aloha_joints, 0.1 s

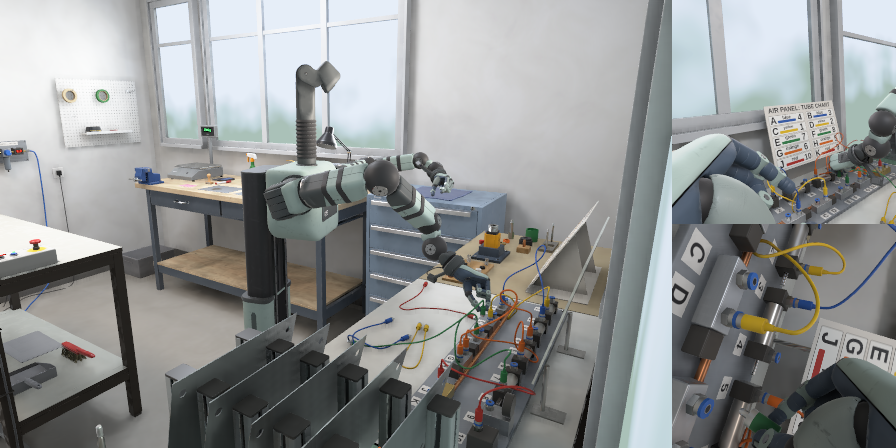R joints 110 10 40 91 53 37 -50, 622 -191 111, 31 -66 -69, 91 42 0, 1, tips 15 30 104, 13 50 105, 6 38 52, -8 36 47. L joints 88 87 101 90 40 -64 -69, 436 330 315, -20 -80 -56, -81 46 -36, 16, tips 13 -19 104, 13 -60 106, 5 -36 62, -8 -34 55. Torso joints 789. Base. Camera 624 -1388 632, -31 92 -25, 95 32 -1
[1.539, 1.519, 1.756, 1.577, 0.696, -1.111, -1.199, 0.20, 0.013, -0.019, 0.104, 0.013, -0.060, 0.106, 0.005, -0.036, 0.062, -0.008, -0.034, 0.055, 1.922, 0.177, 0.704, 1.585, 0.927, 0.647, -0.868, 0.01, 0.015, 0.030, 0.104, 0.013, 0.050, 0.105, 0.006, 0.038, 0.052, -0.008, 0.036, 0.047, 0.789, 0.000, 0.000, 0.000]

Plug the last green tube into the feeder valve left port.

[1.539, 1.519, 1.756, 1.577, 0.695, -1.112, -1.198, 0.20, 0.013, -0.019, 0.105, 0.013, -0.060, 0.105, 0.005, -0.036, 0.061, -0.008, -0.034, 0.055, 1.891, 0.167, 0.688, 1.554, 0.894, 0.659, -0.878, 0.00, 0.015, 0.053, 0.094, 0.017, 0.028, 0.095, 0.006, 0.038, 0.052, -0.008, 0.036, 0.047, 0.789, 0.000, 0.000, 0.000]
